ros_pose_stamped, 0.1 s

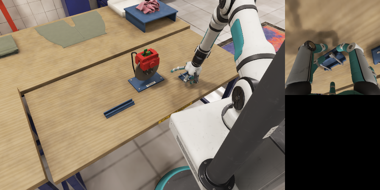R 623 -155 30, 23 6 -97, 94 26 24, 158, tips 0 -35 146, 29 -9 147, 67 92 131, -69 95 130, -29 -10 146. Base. Camera -167 412 892, 64 -20 -74, -32 -95 -2
pose: {position: {x: 0.6227, y: -0.1547, z: 0.0299}, orientation: {x: 0.601, y: 0.790, z: 0.096, w: 0.074}}
gripper: {position: 0.1581}
thumb: {thumb_x: 0.0000, thumb_y: -0.0346, thumb_z: 0.1465}
index: {index_x: 0.0295, index_y: -0.0093, index_z: 0.1468}
middle: {middle_x: 0.0671, middle_y: 0.0923, middle_z: 0.1313}
ring: {ring_x: -0.0685, ring_y: 0.0946, ring_z: 0.1297}
little: {little_x: -0.0291, little_y: -0.0096, little_z: 0.1464}
base: {forward: 0.0000, left: 0.0000, turn_left: 0.000}

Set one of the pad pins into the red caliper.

pose: {position: {x: 0.6227, y: -0.1546, z: 0.0301}, orientation: {x: 0.601, y: 0.790, z: 0.096, w: 0.074}}
gripper: {position: 0.1544}
thumb: {thumb_x: 0.0000, thumb_y: -0.0236, thumb_z: 0.1475}
index: {index_x: 0.0235, index_y: -0.0073, index_z: 0.1478}
middle: {middle_x: 0.0687, middle_y: 0.0946, middle_z: 0.1288}
ring: {ring_x: -0.0686, ring_y: 0.0949, ring_z: 0.1295}
little: {little_x: -0.0231, little_y: -0.0076, little_z: 0.1475}
